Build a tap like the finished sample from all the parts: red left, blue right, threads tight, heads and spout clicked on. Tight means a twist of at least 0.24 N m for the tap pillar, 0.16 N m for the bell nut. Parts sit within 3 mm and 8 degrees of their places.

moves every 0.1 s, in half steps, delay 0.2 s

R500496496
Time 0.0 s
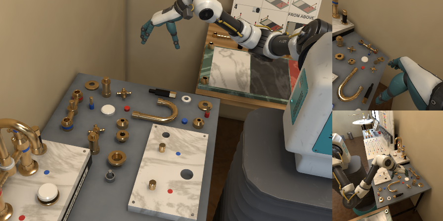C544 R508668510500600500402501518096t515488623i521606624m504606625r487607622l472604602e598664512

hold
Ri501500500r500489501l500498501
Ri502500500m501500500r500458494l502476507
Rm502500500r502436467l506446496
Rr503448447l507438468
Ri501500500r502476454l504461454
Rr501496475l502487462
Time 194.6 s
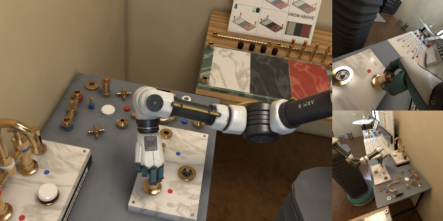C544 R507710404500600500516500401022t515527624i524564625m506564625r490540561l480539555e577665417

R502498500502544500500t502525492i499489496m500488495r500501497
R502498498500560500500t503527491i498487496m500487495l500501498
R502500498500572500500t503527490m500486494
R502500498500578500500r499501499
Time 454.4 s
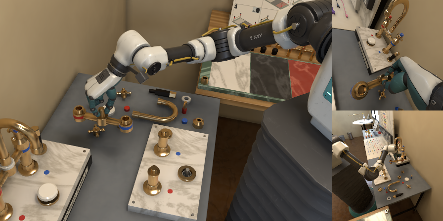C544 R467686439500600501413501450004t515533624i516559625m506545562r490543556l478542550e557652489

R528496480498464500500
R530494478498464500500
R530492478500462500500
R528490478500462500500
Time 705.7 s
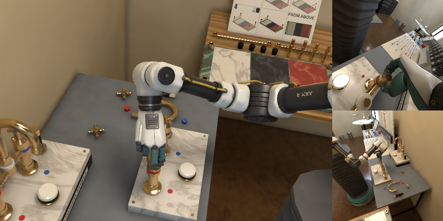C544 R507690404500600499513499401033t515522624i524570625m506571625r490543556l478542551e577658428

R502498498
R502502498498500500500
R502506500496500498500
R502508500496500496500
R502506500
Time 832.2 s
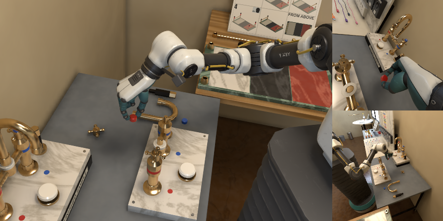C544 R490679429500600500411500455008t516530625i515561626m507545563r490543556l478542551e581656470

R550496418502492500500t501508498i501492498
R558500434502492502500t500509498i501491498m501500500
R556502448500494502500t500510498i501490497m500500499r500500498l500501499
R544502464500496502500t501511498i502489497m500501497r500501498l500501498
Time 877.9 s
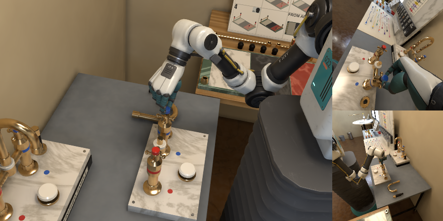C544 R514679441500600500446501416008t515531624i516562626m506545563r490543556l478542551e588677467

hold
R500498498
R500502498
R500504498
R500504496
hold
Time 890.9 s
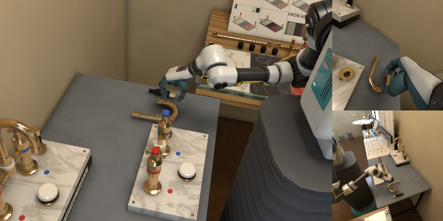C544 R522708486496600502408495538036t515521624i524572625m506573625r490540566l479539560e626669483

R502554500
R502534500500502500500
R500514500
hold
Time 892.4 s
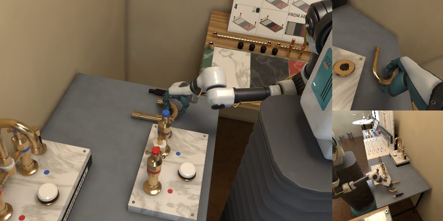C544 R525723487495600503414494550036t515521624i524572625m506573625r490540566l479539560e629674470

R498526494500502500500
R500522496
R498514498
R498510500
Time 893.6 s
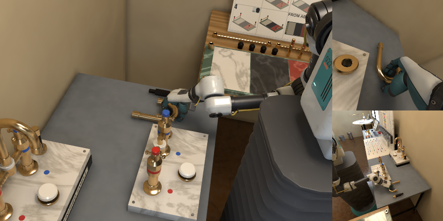C544 R524731486494600504414493551036t515521624i524572625m506573625r490540566l479539560e628676466

Rt500505500i500495500m500495500
Ri500495500m500495500
Rt500504500i500495500m500495500
Rt500505500i500499500m500495500
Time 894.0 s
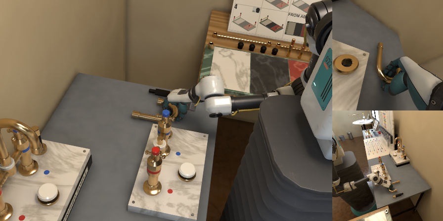C544 R524731486494600504414493551027t515525624i524567625m506567625r490540566l479539560e628676466

Rt500505500m499500500
Rt501513497i499493498m499494498r500500499l500500499
Rt503526490i498486495m499488494r500500497l500500497
Rt504535484i497480493m499482491l501500497
Rr500500497
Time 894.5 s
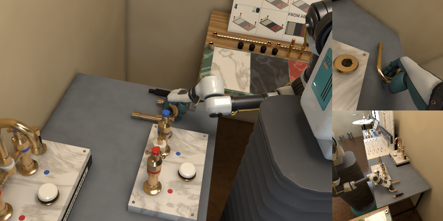C544 R524731486494600504414493551020t515529625i524564626m506564626r490540566l479539559e628676466

Rt504534484i497480493m499482491r500500497l501501498
Rl500500498
R498494498r500500497l500500498
R498490498500500498500r500500497l500500498
R498482498498500494500
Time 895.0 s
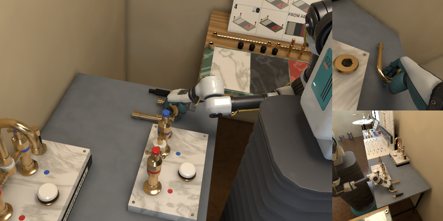C544 R524731486494600504414493551017t514531624i523562625m505562625r490540561l479540555e628676466

R498474500498500492500r500501497l500501498
R494466500496502490500
R492466500494504490500
R492468500490508492500t504534485r500501499l500501499
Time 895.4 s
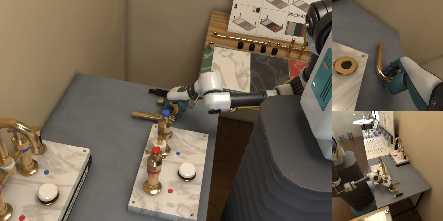C544 R524728486498600502414497551017t514531624i522563626m504563625r490540558l479540553e627676467

R494472500488510494500
R494476500488510496500
R494480498490508498500r499501499l500501499
R496484498492506498500
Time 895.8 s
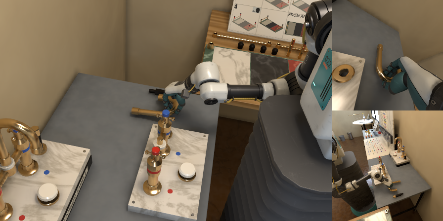C544 R523723486503600495417505556017t514531624i522563626m504563625r490541557l478541552e623676471

R496488498
R498492500498502500500
R498496498
hold
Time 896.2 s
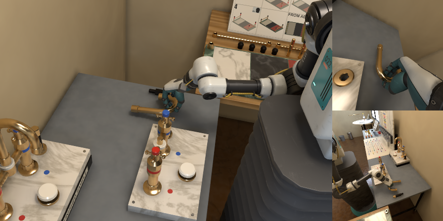C544 R523721486504599490419509558017t514531624i522563626m504563625r490542556l478542551e621675475

hold
Rt503533485i498480492r500501500
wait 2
R498494500498502500500
R498490500496504500500
R496482502490508498500
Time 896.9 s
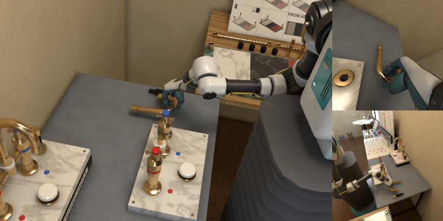C544 R522721486504599489420509559017t514531624i522563626m504563625r490543556l478542551e621675475

R492474502484514496500
R490466502480518496500
R490464502476520494500
R490466502474520494500
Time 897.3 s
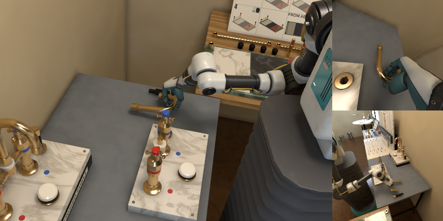C544 R522719487504599484422513561017t514531624i522563626m504563625r490543556l478542551e620673479

R488464502474520494500
R486462498474520494500
R484460494474518496500t502533486
R480458490472518496500
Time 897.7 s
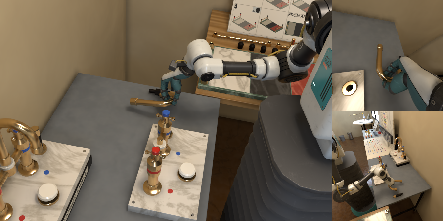C544 R520712487505594465433529568017t514531624i522563626m504563625r490543556l478542551e616667490

R480458488472518496500
R478456488472518496500
R476456490472518496500
R474456490472518496500
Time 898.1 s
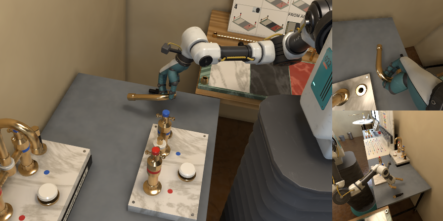C544 R517705485502586450442542570017t513531624i522563626m504563625r490543556l478542551e611659500

R474456490472518494500
R478458486472516494500
R480456484472516494500
R484456480472516492500
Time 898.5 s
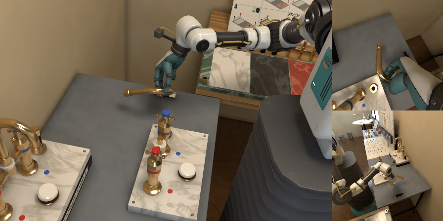C544 R511696482497573432454559566017t513531624i522562626m504563625r490543556l478542551e606651508

R484454480472516492500
R482452480472516490500
R482452480472516490500
R484452478474516490500
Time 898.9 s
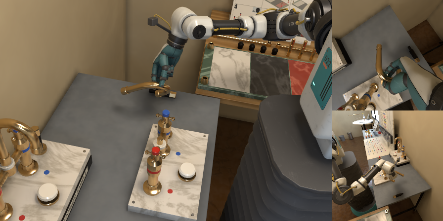C544 R507687479492559420464574557017t513531624i522562626m504563625r490543556l478542551e603644512

R486452478472514490500
R486450476472514488500
R490450474474514486500
R494450470476512484500
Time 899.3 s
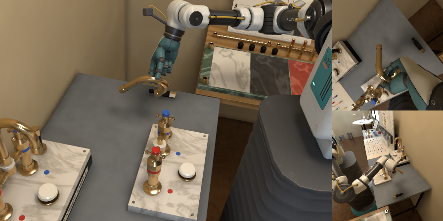C544 R504677474486543411475586545017t513531624i522562626m504563625r490543556l478542551e599640514

R498450470476510482500
R500450468474508480500
R500450468476506478500
R502450466476506476500
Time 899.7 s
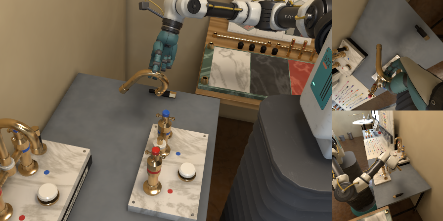C544 R502668469482529406489594531016t513531624i522562626m504563625r490543556l478542551e596638515

R504448464478506476500
R508444458480506474500
R512442450484504472500
R514442444488500470500
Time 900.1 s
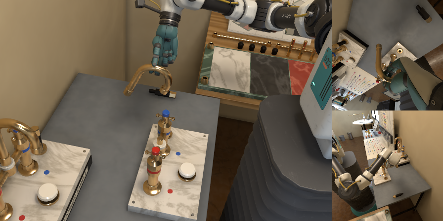C544 R502658463481516403505599515016t512531624i522562625m504563625r490543556l478542551e591638514

R514446438490498470500
R518454428492498474500
R522464418494500482500
R526480410496500490500
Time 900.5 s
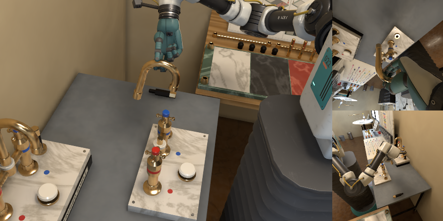C544 R504648454481511402523597507016t512531624i522562625m504563625r490543556l478542551e584642510

R526494410
R532508412
R538518418
R536530434t505533485
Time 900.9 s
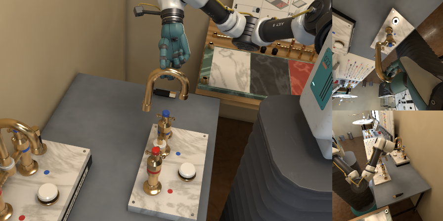C544 R509643436483509402534594503016t512531624i522562625m504563625r490543556l478542551e579650502

R530534452
R518532474
R510522490
R502512498
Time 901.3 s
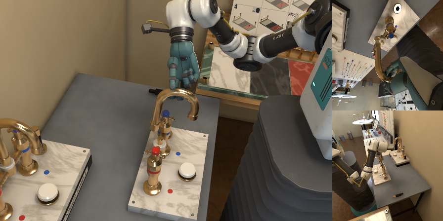C544 R515649423483509402534594503016t512531624i522562625m504563625r490543556l478542551e581662491

hold
R500498498
hold
hold
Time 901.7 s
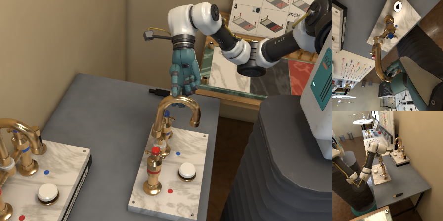C544 R517652422483509402534594503016t512531624i522562625m504563625r490543556l478542551e583664489

Rt506533486
hold
hold
R500496498500500498500
hold
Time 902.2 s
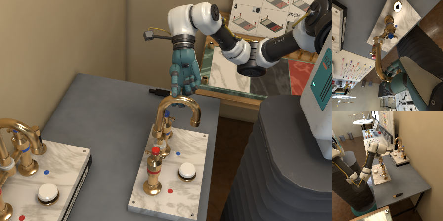C544 R517652422483509402534594503016t512531624i522562625m504563625r490543556l478542551e583664489

R502498496502498496500
R502500496502498494500
R502502496502496492500
R502502496500496492500
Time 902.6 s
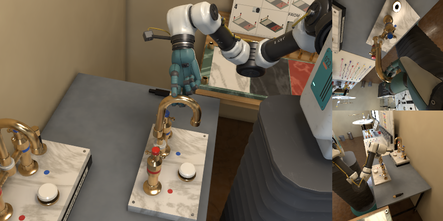C544 R517652422484510402536593504016t512531624i522562625m504563625r490543556l478542551e583664488

R502502496500496492500
R502502498502498494500
R502500496502498496500
hold
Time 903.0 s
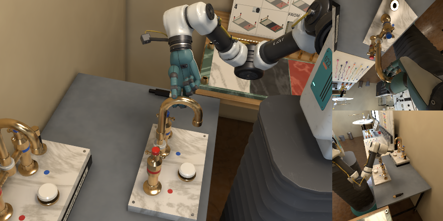C544 R517653422486511402540591505016t512531624i522562625m504563625r490543556l478542551e581665486

R500498496500500498500
hold
hold
R502496498
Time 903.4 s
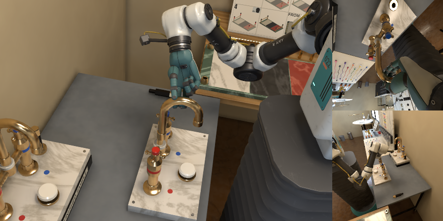C544 R517654422487512402542591505016t512531624i522562625m504563625r490543556l478542551e580666485

hold
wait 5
R502498498t507533486i499480492
hold
hold
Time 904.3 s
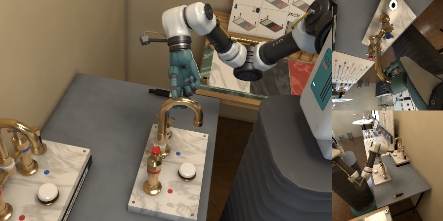C544 R517654422487512402542591505016t512531624i522562625m504563625r490543556l478542551e580665485

R502496496
hold
hold
hold
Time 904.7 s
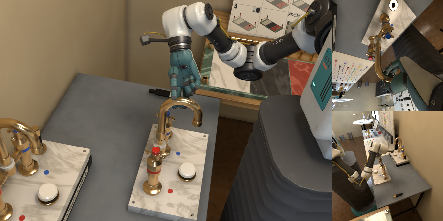C544 R517654422487512402542591505017t514530624i524561625m505563625r490543556l478542551e580665485

R502498498
R502500498498500500500
R500500498
R500502496498500500500
R500500496498500500500
R500500496
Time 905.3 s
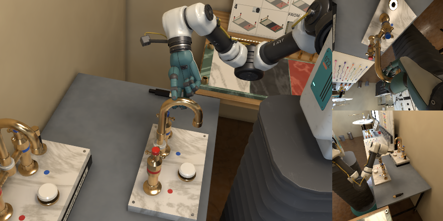C544 R517654422487511401542591505017t514530624i524561625m505563625r490543556l478542551e581665486

hold
hold
hold
hold
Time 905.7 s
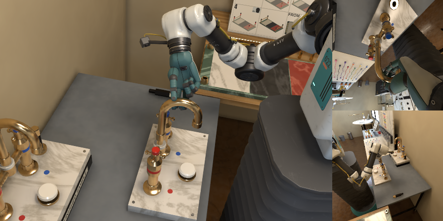C544 R517655422487510401542591504017t514530624i524561625m505563625r490543556l478542551e581666485

hold
Rt506534485m500482492
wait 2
R500498498
Rt507534485i496480491
R500500498
hold
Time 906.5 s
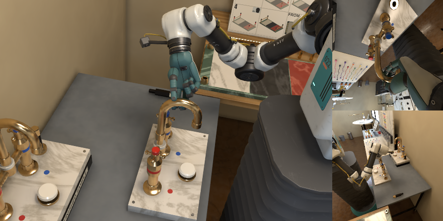C544 R517655422487510401542591504016t514531624i525561625m506563625r490543556l478542551e581666485

R502500498
R502500496
R502502496
R502504496
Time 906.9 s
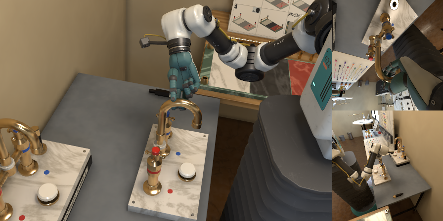C544 R517655422487510401542591504016t514530624i524561625m506562625r490543556l478542551e581666485

R500504498
R500502498
R500500498
hold
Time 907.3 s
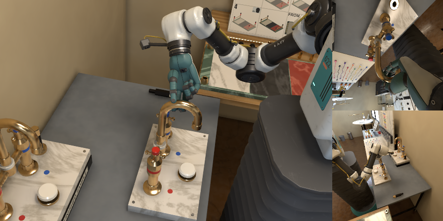C544 R517657422487510401542591504016t514530624i524561625m506562625r490543556l478542551e582667485

hold
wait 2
R502498498
R502500498500502500500
R502502496
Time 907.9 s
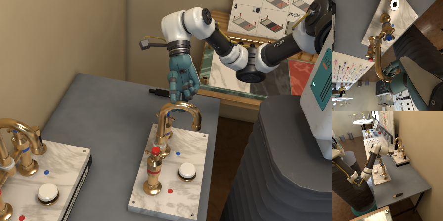C544 R517657422487510401542591504016t514530624i524561625m506562625r490543556l478542551e582667484

R502504496500502500500
R502504496500502500500
R500504496
R500504498500502500500
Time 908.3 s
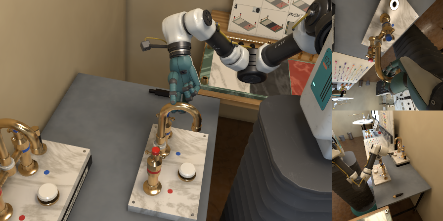C544 R517658422486510402542591503016t514530624i524561625m506562625r490543556l478542551e583667484

R502504498500502500500
R502504498
hold
hold
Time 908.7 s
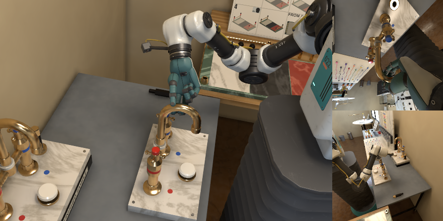C544 R517660422484510402542591502016t514530624i524561625m506562625r490543556l478542551e584668484

hold
R500498496
hold
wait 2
R502500498
